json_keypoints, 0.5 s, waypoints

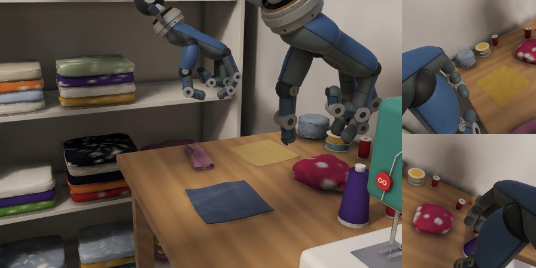R 779 -125 924, 0 10 -100, 99 -11 -1, 81, tips 27 22 198, 42 129 200, 11 130 199, -19 65 105. L 765 313 876, -2 -26 -97, -98 19 -3, 15, tips 29 -47 176, 31 -104 178, 10 -70 120, -18 -64 107. Camera 324 -689 1157, 36 87 -33, 93 -38 0
{"right": {"points": [779.7, -136.4, 1043.4, 729.1, -118.8, 924.7, 829.6, -130.3, 923.3], "thumb": [26.9, 22.2, 197.8], "index": [41.6, 128.5, 199.5], "middle": [10.8, 130.0, 199.4], "ring": [-18.6, 64.9, 105.0]}, "left": {"points": [767.0, 344.2, 992.3, 748.1, 316.8, 875.7, 782.2, 310.2, 876.9], "thumb": [29.4, -46.6, 176.1], "index": [31.4, -104.2, 178.4], "middle": [10.5, -70.4, 119.5], "ring": [-18.3, -64.1, 106.8]}}

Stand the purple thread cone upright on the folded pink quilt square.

{"right": {"points": [822.9, -209.0, 1039.8, 771.5, -199.1, 919.8, 874.5, -217.6, 919.8], "thumb": [26.9, 19.6, 197.8], "index": [41.6, 130.6, 199.5], "middle": [10.8, 130.2, 200.1], "ring": [-18.6, 64.9, 106.7]}, "left": {"points": [787.9, 349.7, 1000.3, 770.2, 325.1, 882.8, 804.5, 318.8, 884.2], "thumb": [29.5, -45.8, 176.9], "index": [31.3, -103.9, 178.3], "middle": [10.2, -69.9, 118.9], "ring": [-18.3, -64.5, 106.3]}}
